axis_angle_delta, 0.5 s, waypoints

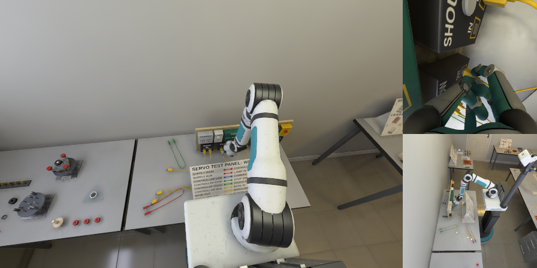R 565 -96 870, 42 3 -91, -71 63 -31, 22, tips 0 32 88, 14 -2 145, -2 -9 125, -7 14 146, 18 5 103. Base. Camera 13 176 1849, 59 -9 -80, -14 -99 0

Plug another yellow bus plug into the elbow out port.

position: 1.2 -0.1 0.1; rotation: -0.07 -1.00 0.04 0.7; gripper: 2.0; thumb: 0.0 -0.4 1.2; index: -2.0 0.5 -1.2; middle: -1.0 -0.8 -1.8; ring: 1.0 -1.9 -1.3; little: 0.3 0.2 -1.3
